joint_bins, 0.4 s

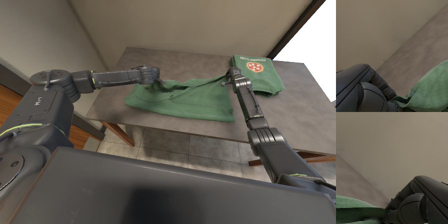R joints 40 22 -25 56 11 -19 22, 752 -280 73, 57 0 -82, 82 0 57, 0, tips 11 35 105, 15 44 106, 3 42 107, -11 38 102, -23 40 92. L joints 73 42 -93 99 23 -58 80, 616 153 101, 25 -1 -97, -97 1 -25, 0, tips 12 -31 105, 15 -42 105, 2 -41 106, -10 -39 102, -24 -39 92. Torso joints 753. Base. Camera 121 11 587, 50 8 -86, 16 -99 0

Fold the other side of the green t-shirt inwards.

128 128 128 128 128 128 128 0 128 128 128 128 128 128 128 128 128 128 128 128 128 128 128 137 130 136 123 126 133 121 0 128 128 128 128 128 128 128 128 128 128 128 128 128 128 128 128 128 128 128
